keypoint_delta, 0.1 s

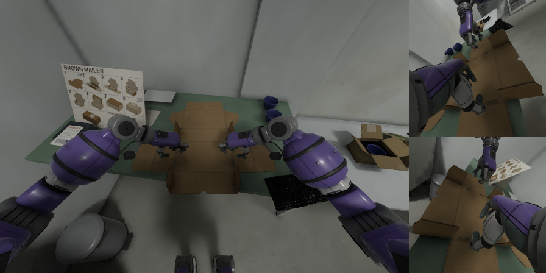R 110 477 294, -6 100 2, -95 -6 32, 24, tips 17 20 106, 16 74 108, 6 43 75, -10 40 66. L -120 476 295, 7 100 2, -95 7 -30, 24, tips 17 -20 106, 17 -74 107, 6 -44 75, -10 -40 66. Base. Head 0 51. Camera 1370, 0 77 63, 100 0 0

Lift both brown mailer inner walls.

R552501519496500504504500500t501500500i499500500m500500500r500500500 L447501520495500499505500501t500500500i500500500m500500500r500500500 B500500500
